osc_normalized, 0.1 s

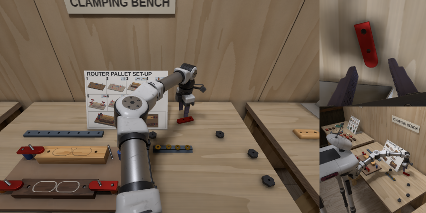R 890 -124 77, 1 0 -100, -95 -31 -1, 50. Base. Head 0 37. Camera 257 0 581, 80 0 -60, 0 -100 0

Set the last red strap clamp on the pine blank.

[0.015, -0.001, -0.063, 0.000, 0.000, 0.000, 0.10, 0.000, 0.000, 0.000, 0.000, 0.000]
